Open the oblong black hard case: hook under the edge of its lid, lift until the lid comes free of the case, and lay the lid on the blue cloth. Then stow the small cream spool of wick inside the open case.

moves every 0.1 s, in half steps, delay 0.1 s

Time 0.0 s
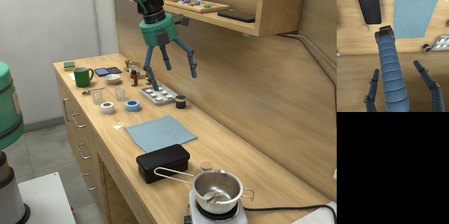C527 R498587478526596512409520537128e383434490

hold
R497510490498498501500
R493528477495492504500
R488550460491488505500
R483566444490486507500
R480576435488484508500
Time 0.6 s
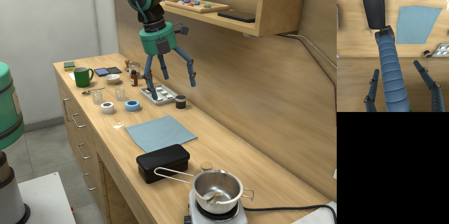C527 R495597470522597508406519528128e388439486

R484584432488482508500
R484586434486482508500
R486582433485482507500
R486578439487484506500
R482572449487486506500
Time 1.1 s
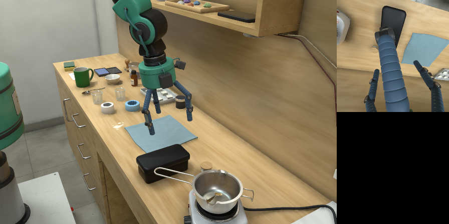C527 R491619453514599501402514510128e400451478

R483560459489488505500
R491544469492492502500
R496524478494496502500
R499508490
hold
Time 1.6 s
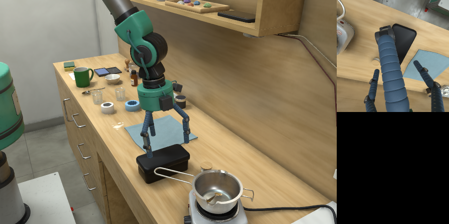C527 R489629445511599496401511503128e404457474

R500500500
hold
R502510501501500504500
R504526501503500511500
R506544500505500515500
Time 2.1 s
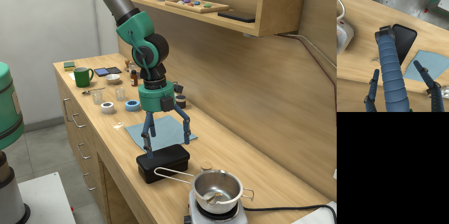C527 R490632445507600497400507503128e407460473

R509550502506500513500
R506546500505500509500
R504538499
R500530500
R498528501
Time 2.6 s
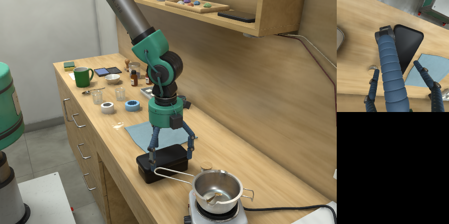C527 R491643445500600500400500503128e415470471

R500522500
hold
R500500500
hold
R500500500500500500477
hold
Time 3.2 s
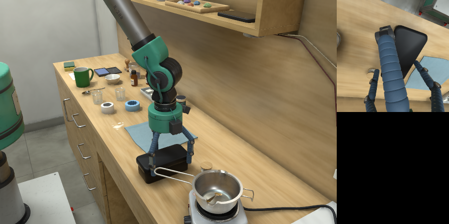C527 R491646445500600500400500503128e416472470

hold
hold
hold
hold
hold
hold
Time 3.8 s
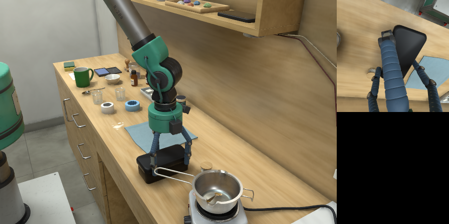C527 R491646445500600500400500503113e416472470

R501480498
R501460498
R501450504
R502456512
R499464525
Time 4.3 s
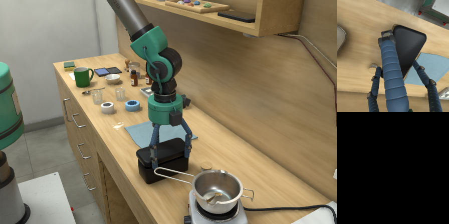C527 R491637446501600500400501503113e412466472

R495472533500500500490
R497486524
hold
R499500498501500502500
hold
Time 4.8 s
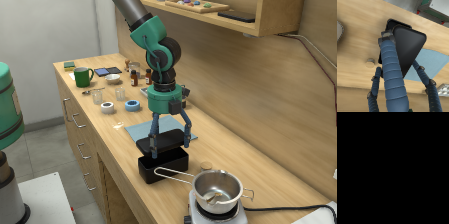C527 R491633450500600499400500503113e411463475

R500498500
hold
hold
hold
R497498524
R496496549
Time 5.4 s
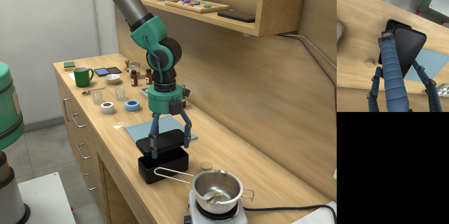C527 R491633450500600499400500503113e411463475

R491494574
R489494589
R490498597502502499500
R490506599
R490520597
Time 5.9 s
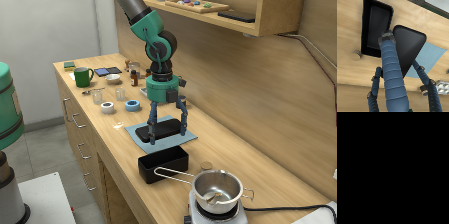C527 R488633473501600499400501504113e410459489

R489528595
R490536593
R491540588502502499500
R492546578
R492552563
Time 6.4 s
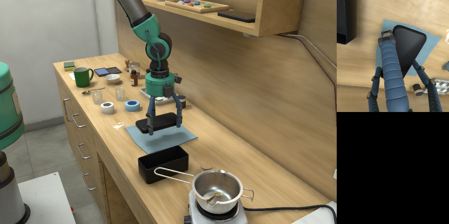C527 R486642497500600499400500505113e414463502

R496552541
R499548523
R500538508
R501530502500500500500
R500514500
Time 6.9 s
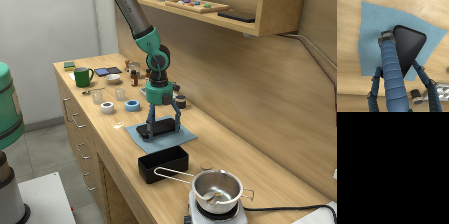C527 R485654505500600499400500505113e419471505

hold
hold
hold
R500500500500500500515
hold
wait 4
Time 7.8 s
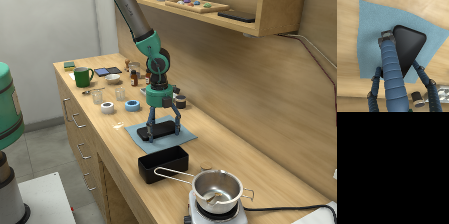C527 R485655505500600499400500505113e419472505

hold
hold
hold
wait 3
R500476500
R502452499
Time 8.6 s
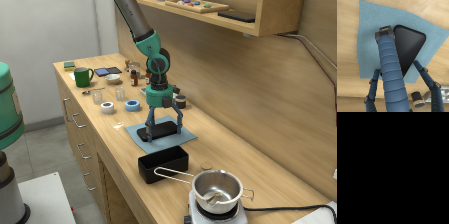C527 R485655505500600499400500505128e418471505

R511436482503500497500
R521438460504502493500
R537444435505502488500
R547452421506502486500
R554460410508502485500
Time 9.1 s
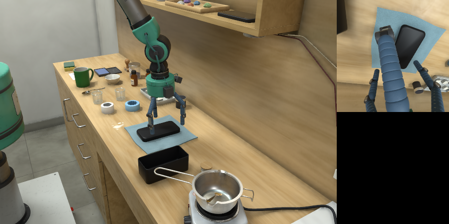C527 R491640496507600502400507506128e412462497

R555460406508502485500
R555470404507502483500
R556484402507502483500
R557496399507502483500
R558500401507504483500
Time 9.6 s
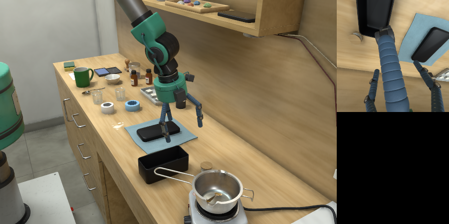C527 R506632470521597510402520509128e411464480

R552502409506504484500
R545498420506502484500
R537496437504502486500
R528498454503502491500
R516498476
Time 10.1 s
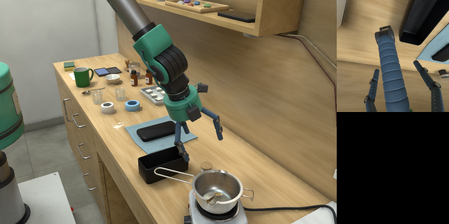C527 R518632449533593516406531512128e412471468

hold
hold
hold
R500500500499500498500
R500502500499500498460
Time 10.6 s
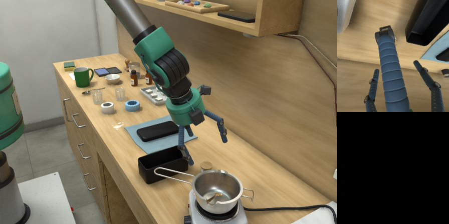C527 R520632447534593516406533513128e412472467

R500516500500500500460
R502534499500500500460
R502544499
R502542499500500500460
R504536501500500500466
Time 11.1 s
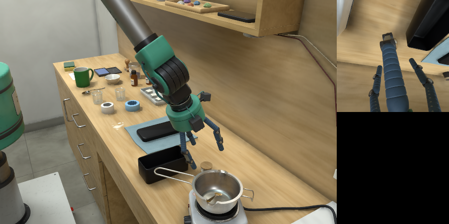C527 R520640447534593516406533512088e415477466

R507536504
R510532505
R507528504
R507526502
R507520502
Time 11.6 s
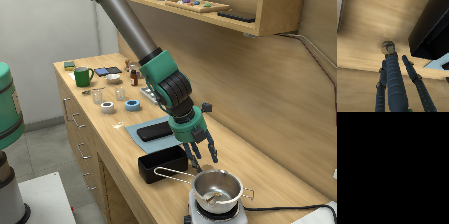C527 R522648448534593516406532512056e419484465

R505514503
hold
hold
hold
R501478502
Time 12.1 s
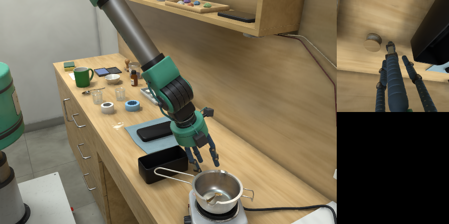C527 R523651448534593516406533513056e419486465

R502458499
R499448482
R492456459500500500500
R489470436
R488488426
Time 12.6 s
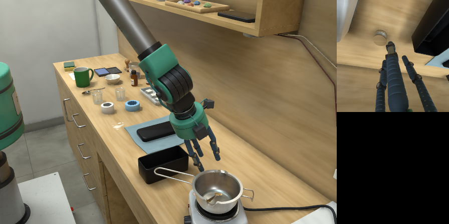C527 R522641443535592516407533513056e416480464

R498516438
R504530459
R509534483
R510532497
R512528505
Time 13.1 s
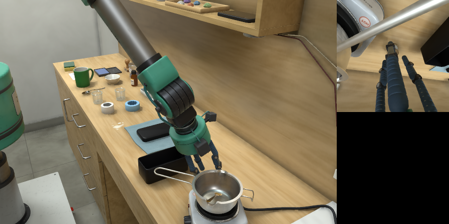C527 R523647431534593516406533512056e417487456

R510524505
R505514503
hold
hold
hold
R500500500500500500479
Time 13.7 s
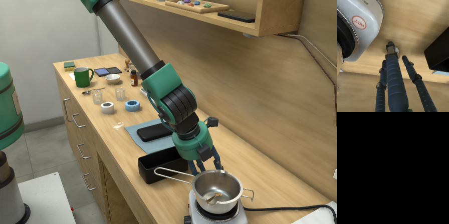C527 R524650432535592516406533512056e419489457

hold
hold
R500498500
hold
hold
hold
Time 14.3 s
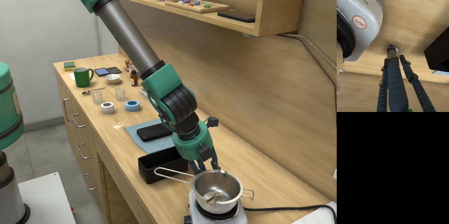C527 R524650432535592516406533512038e419489457

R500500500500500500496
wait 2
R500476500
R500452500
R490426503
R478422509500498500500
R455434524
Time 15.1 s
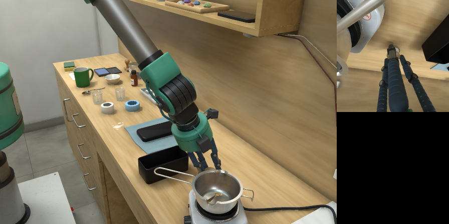C527 R523642432535592515407533513038e416483458

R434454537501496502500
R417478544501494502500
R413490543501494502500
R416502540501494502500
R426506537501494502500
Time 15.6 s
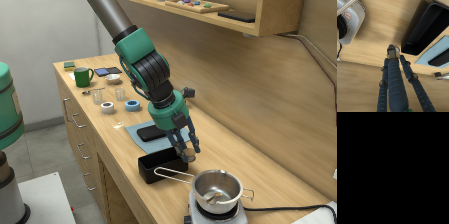C527 R504631442535592516406534509038e402465464

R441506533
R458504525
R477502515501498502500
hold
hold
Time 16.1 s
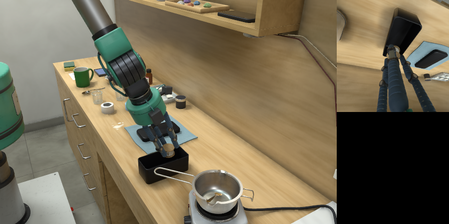C527 R492632448534592517406533506038e397462467

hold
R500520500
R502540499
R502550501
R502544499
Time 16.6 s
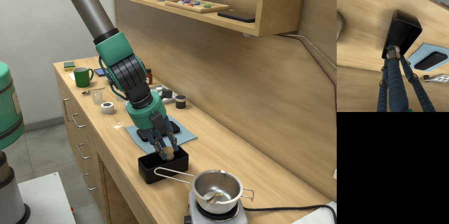C527 R492638448533593518406533506038e400467465

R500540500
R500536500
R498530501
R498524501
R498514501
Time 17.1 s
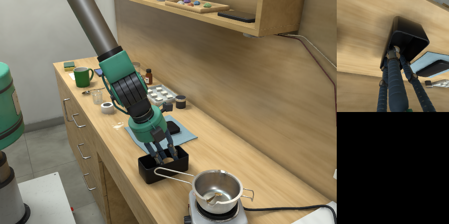C527 R492648449533593518406533506038e403473464

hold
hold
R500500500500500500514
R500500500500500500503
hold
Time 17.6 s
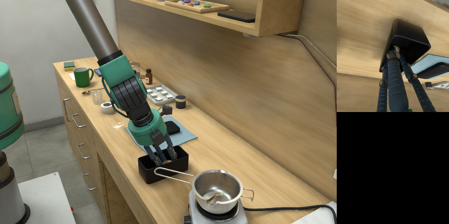C527 R492649449534593517406533506044e403474464

hold
hold
hold
hold
hold
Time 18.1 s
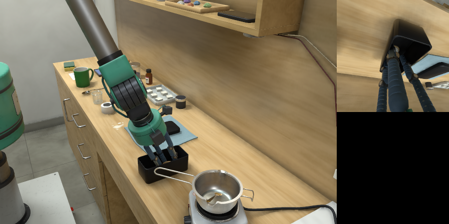C527 R492649449534593517406533506041e403474464

hold
R498490499
R493480496
R486464494
R481456491
R478446490
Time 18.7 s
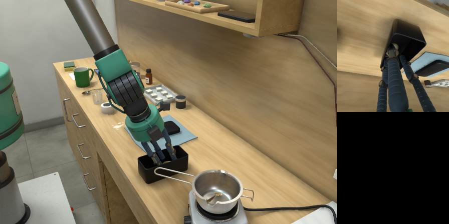C527 R489642447534592517406533506041e399468464

R482444489
R485450492
R486462494
R491478497
hold
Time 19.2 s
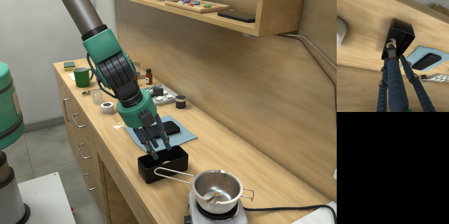C527 R485631445534592517406534506041e393460465

hold
hold
R495480497500500500540
R490458495500500500540
R486438494500500500540
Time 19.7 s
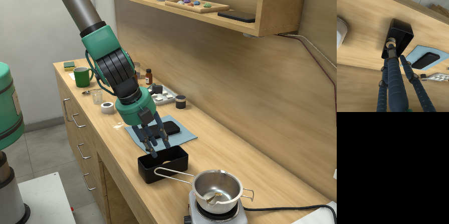C527 R484627445534592517406533506041e391457466

R486436494500500500540
R488446493500500500540
R490462495501498502540
R495480497501500502540
R498494499500500500540
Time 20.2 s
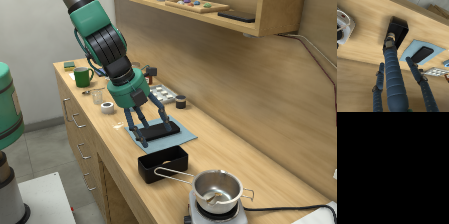C527 R481615443534593517406533506086e384449468

R498498501502500499540
R502500499500500500522
hold
hold
hold
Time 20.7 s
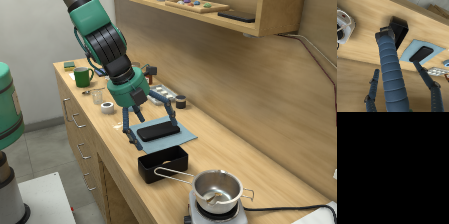C527 R481615443534592517406533506128e384449468

hold
hold
hold
hold
hold
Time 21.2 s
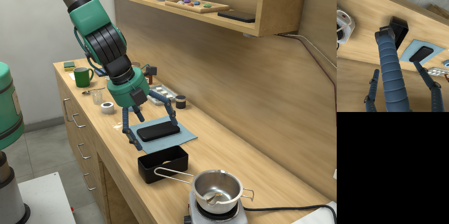C527 R481615443534592517406533506128e384449468

hold
hold
hold
hold
hold
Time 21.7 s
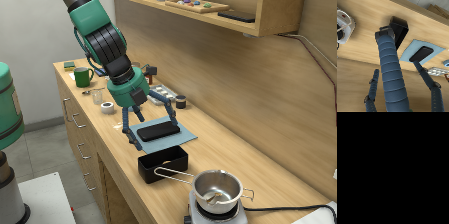C527 R481615443534592517406533506128e384449468

done
